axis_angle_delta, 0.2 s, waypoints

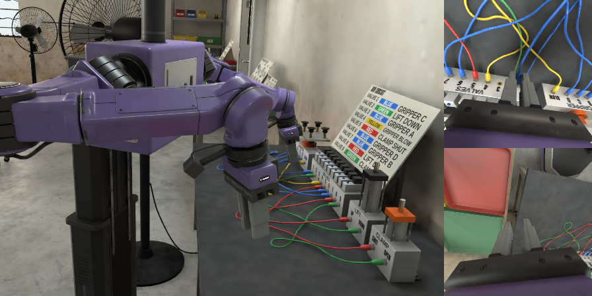R 426 -360 213, 14 14 -98, -70 72 0, 23. L 381 394 92, 25 11 -96, -41 91 0, 12. Base. Camera 554 -974 541, -29 91 -30, 95 32 5

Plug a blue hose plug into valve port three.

right position: 0.0 0.0 0.0
left position: 2.3 -2.0 -1.2; rotation: -0.09 -0.39 -0.91 1.2; gripper: 0.0
base: 0.0 0.0 0.0
